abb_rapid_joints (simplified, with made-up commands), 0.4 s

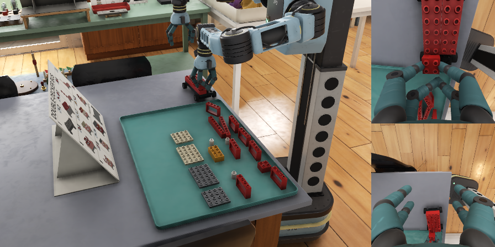R joints 66 61 -60 107 -98 101 30, 459 -282 921, 0 1 -100, -98 -21 0, 80, tips 19 -48 131, 19 48 131, -19 48 131, -19 -48 131. L joints 83 25 -98 109 -101 82 -78, 392 31 833, 3 1 -100, -96 -29 -3, 18, tips 19 14 130, 19 -21 131, -19 6 126, -19 9 133. Torso joints 648. Base. Camera 574 1417 1510, -6 -85 -52, -100 9 -3
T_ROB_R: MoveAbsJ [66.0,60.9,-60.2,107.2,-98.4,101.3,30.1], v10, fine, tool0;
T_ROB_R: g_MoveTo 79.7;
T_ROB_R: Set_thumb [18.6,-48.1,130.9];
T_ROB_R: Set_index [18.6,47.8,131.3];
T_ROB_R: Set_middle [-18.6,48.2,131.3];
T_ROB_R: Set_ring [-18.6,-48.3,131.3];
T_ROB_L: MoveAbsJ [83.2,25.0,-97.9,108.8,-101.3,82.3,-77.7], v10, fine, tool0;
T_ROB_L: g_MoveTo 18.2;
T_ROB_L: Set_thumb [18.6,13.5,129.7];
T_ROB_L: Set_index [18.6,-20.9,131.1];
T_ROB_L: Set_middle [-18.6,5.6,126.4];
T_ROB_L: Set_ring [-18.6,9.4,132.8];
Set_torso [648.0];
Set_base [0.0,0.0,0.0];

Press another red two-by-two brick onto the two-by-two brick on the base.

T_ROB_R: g_MoveTo 80.1;
T_ROB_R: Set_index [18.6,48.6,131.2];
T_ROB_R: Set_middle [-18.6,48.7,131.2];
T_ROB_R: Set_ring [-18.6,-49.2,131.2];
T_ROB_L: MoveAbsJ [83.1,24.9,-97.9,108.7,-101.3,82.3,-77.7], v10, fine, tool0;
T_ROB_L: g_MoveTo 3.0;
T_ROB_L: Set_thumb [18.6,-8.4,118.7];
T_ROB_L: Set_index [18.6,15.3,112.5];
T_ROB_L: Set_middle [-18.6,28.7,108.5];
T_ROB_L: Set_ring [-18.6,-26.8,107.5];
Set_base [-0.1,0.1,0.0];
